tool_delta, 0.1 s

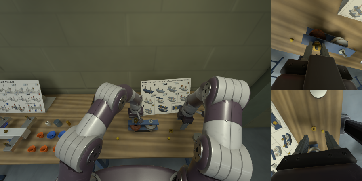R 296 667 381, 0 100 1, 1 1 -100, 56. L -1 705 427, 0 100 0, 99 0 15, 30. Base. Camera 836, 0 70 72, 100 0 0

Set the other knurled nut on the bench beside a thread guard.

R500500500 L501500498499500444470 B500500500
